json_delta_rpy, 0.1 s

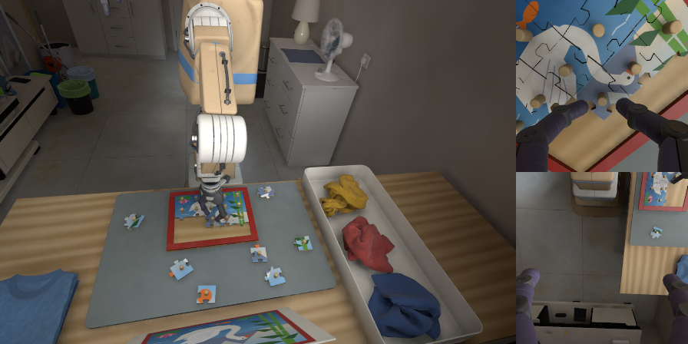R 279 54 616, 0 0 -100, 0 100 0, 126, tips 0 -74 146, 0 74 147. L 36 394 59, 0 0 -100, -72 70 0, 28, tips 0 23 146, 0 -22 146. Base. Camera 59 970 805, -21 -71 -68, -98 19 10

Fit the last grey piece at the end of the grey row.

{"left": {"position": {"x": -0.2, "y": -0.2, "z": 4.2}, "grip": 0.23}}
